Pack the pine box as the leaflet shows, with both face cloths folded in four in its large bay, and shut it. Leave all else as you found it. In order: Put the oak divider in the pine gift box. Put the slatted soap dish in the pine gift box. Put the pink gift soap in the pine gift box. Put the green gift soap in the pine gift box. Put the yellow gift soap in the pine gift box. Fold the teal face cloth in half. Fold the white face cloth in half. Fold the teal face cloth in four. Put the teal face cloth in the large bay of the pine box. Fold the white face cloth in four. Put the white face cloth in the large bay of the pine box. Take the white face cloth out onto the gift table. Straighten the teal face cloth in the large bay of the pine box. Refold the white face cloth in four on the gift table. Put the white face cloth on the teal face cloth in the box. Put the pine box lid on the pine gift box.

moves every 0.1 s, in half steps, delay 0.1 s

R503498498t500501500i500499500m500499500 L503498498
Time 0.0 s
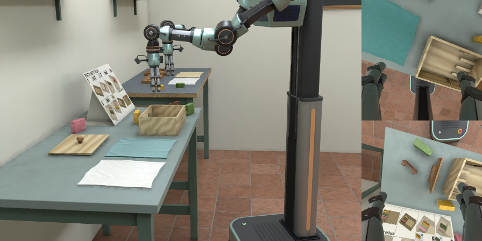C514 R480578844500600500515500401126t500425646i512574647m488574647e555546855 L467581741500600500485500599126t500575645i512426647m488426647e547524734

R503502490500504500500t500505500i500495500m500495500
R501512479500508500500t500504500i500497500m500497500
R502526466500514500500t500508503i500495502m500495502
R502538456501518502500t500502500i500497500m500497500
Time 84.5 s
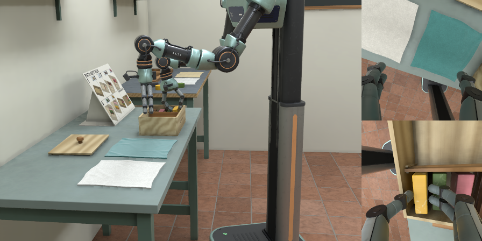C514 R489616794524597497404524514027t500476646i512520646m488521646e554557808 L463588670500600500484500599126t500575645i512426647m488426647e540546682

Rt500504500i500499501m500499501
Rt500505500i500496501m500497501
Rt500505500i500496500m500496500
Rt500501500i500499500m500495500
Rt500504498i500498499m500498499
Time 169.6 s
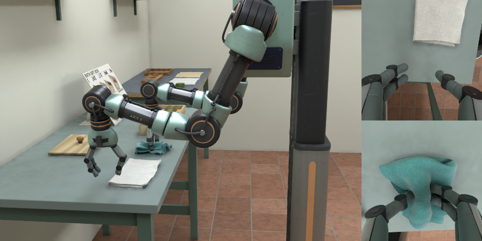C514 R467632685500600501514499599023t500481643i512521644m488521644e545584673 L439618574503598517599499486050t500534646i512467647m488467647e513579552

Rt500510497i500490498m500490498
R503506498t500512496i500489498m500489498
Rt500511496m500490498
Rt500511496i500490498
R503508498t500509497i500492498m500492498
Rt500513495i500489497m500489497
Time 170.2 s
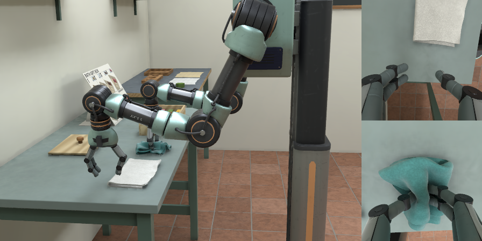C514 R467633685500600501514499599014t500485643i512516644m488516644e545584673 L439618574503598517599499486050t500534646i512467647m488467647e513579552

Rt500515494i500488496m500488496
hold
Rt500515494i500487496m500487496
hold
hold
R503506498
hold
R503508498
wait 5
R505500496499500498500
R505492496
R504484499
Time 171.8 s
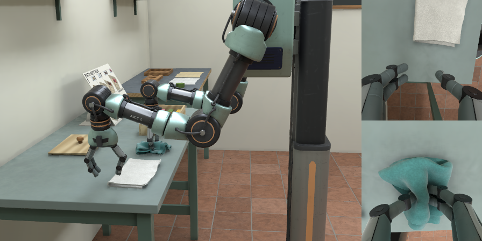C514 R467632685500600501514499599014t500485643i512515645m488516644e545584673 L439618574503598517599499486050t500534646i512467647m488467647e513579552

R503474500t500516493i500487496m500487496
R502468503
R502466503
R501468504t500517493i500487495
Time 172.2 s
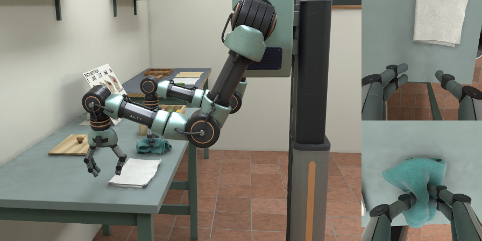C514 R467628685501600500514500599013t500484643i512515645m488515645e544584673 L439618574503598517599499486050t500534646i512467647m488467647e513579552

R501470504m500487495
R502470509500498503500
R503472513
R501472514501500504500i500486495m500486495
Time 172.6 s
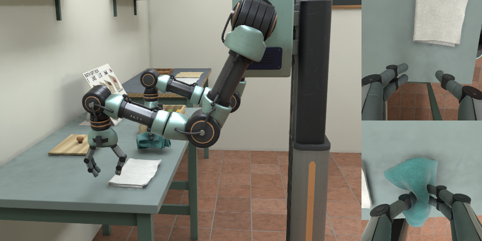C514 R467621686500600500514500599013t500485644i512514645m488515645e544583675 L439618574503598517599499486050t500534646i512467647m488467647e513579552

R500474513499500506500
R501480512499500506500
R500486507t500518492
R502492503501500502500
